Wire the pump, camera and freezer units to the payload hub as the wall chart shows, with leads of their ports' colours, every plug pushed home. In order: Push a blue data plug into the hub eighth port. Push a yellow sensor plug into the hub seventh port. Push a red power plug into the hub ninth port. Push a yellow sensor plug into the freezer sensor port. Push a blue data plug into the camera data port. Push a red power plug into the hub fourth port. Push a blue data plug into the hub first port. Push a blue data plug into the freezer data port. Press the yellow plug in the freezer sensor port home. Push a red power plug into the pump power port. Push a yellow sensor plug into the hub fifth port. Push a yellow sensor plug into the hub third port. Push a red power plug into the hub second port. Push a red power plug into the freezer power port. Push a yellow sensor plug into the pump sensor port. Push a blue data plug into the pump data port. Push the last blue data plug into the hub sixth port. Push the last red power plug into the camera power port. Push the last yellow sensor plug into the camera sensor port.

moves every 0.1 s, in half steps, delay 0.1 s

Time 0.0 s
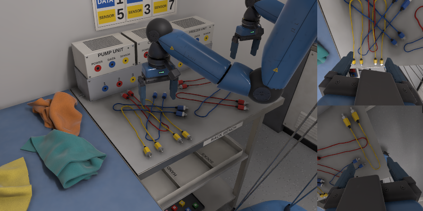C536 R593627520500600500593500536094e651580466 L502627431500600500593500536094e572592401

hold
B500503503
B500511509
B499521518
B498531526
B498539533
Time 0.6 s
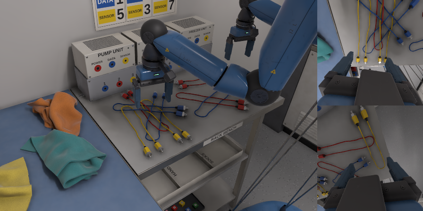C536 R583627516499600500592501540094e645580465 L496626424499600500592501540094e568592397

B498544537
B497547540
B497547541
B497544539
B497539535
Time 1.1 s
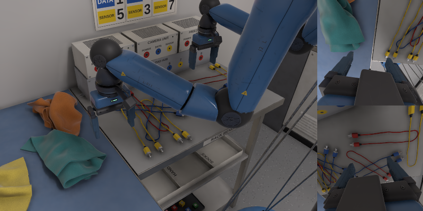C536 R542627494500600500585500553094e613580453 L470627389500600500585500553094e547592376

B498534529
B499525522
B499515513
hold
hold
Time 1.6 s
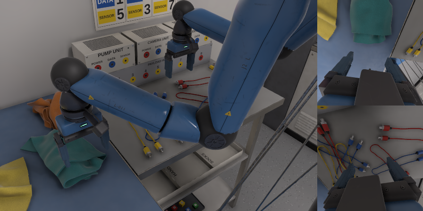C536 R522627478501600500580499560094e593580443 L458628368500600501580499560094e535592359

hold
hold
hold
hold
R485512495508516505460
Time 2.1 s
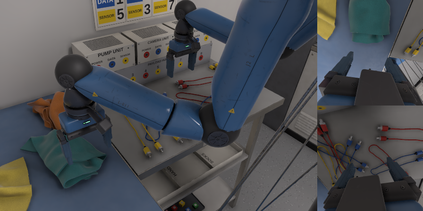C536 R523627479500600500580500560094e593580443 L459627369500600500580500560094e535592359

R477526498516534511460
R472536496523548511460
R465540496531556512500
R461540494531554509460
R463538493530550507460 L499500498
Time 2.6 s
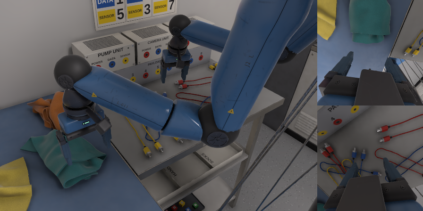C536 R515636478496598521597499524067e593581438 L459627369500600500580500560094e535592359

R468532494526542505467
R475526497522534501500
R483518499516526499500
R489512497510520501500
R494506499506510501500
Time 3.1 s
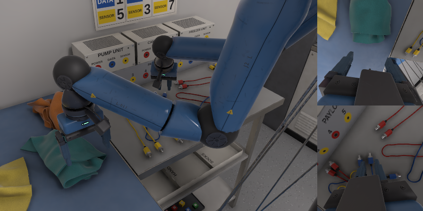C536 R508643477504591540600499491026e582575435 L459627369500600500580500560094e535592359

hold
hold
hold
hold
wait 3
R503514505
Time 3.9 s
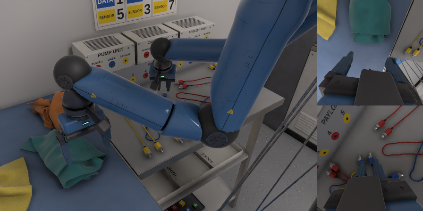C536 R507644477506590542599500487026e580573434 L459627369500600500580500560094e535592359

R505528511500498500500
R505532511500496500500
R502530508500496500500
R500528504
R501522502
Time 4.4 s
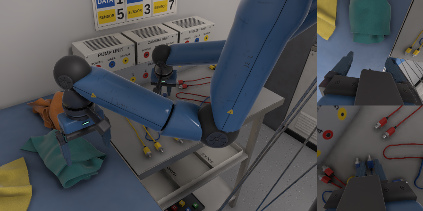C536 R508652479505590542599500489026e579572436 L459627369500600500580500560094e535592359

R502516499
R500510500500500500473
R498506501
hold
hold
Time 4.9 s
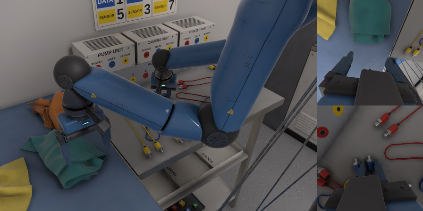C536 R508655479505590542599500489026e576570437 L459627369500600500580500560094e535592359

R502500499
hold
hold
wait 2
R500476500
R500450500500498500500
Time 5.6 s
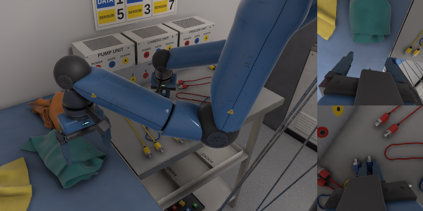C536 R508655479505590543599500489018e576570436 L459627369500600500580500560094e535592359

R500424500500492500500
R503406501500488500500
R504402502500486500500
R505410509500484500500
R516428523502482499500
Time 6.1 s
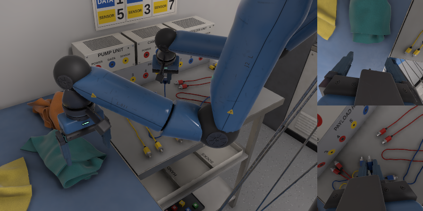C536 R508637479501591542600500496018e585577434 L459627369500600500580500560094e535592359

R530448538501482497500
R547470558499480498500
R560486574500480500500
R566496581501480502500
R568498583502480499500
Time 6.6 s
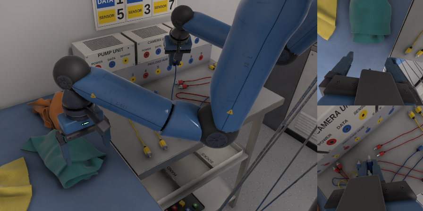C536 R518622492493591542599500516018e596582438 L459627369500600500580500560094e535592359

R568498583502482499500
R566500581500482500500
R566500581500480500500
R565500579502480499500
R558506572502482499500
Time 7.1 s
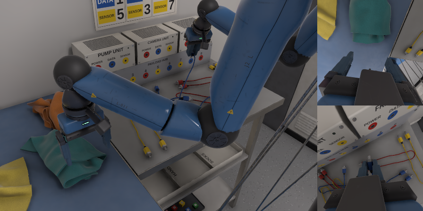C536 R537622515485591539594500535018e607586443 L459627369500600500580500560094e535592359

R549518561500482500500
R535540549500482500500
R519560535502482499500
R506574522503482501500
R495576515501484502500
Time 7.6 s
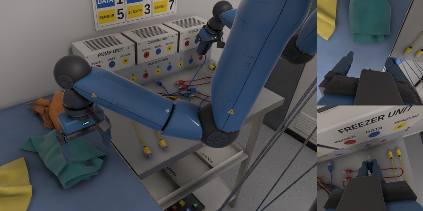C536 R549631531479591537586499551018e612586448 L459627369500600500580500560094e535592359

R488564515500490500500
R484544519500494500500
R484526519500496500500
R487512517
R494504509
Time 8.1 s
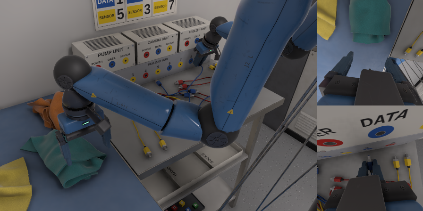C536 R546646536475590535581500559018e610583453 L459627369500600500580500560094e535592359

hold
hold
hold
R496500505
R493502511
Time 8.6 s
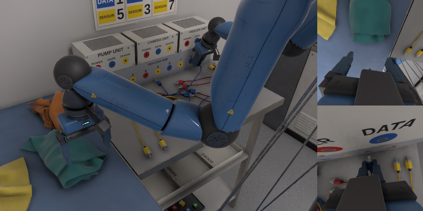C536 R545646537475590535581500559018e609583454 L459627369500600500580500560094e535592359

R491502512
R491500512
R490498514501500502500
R489498516
R484496524502500503500
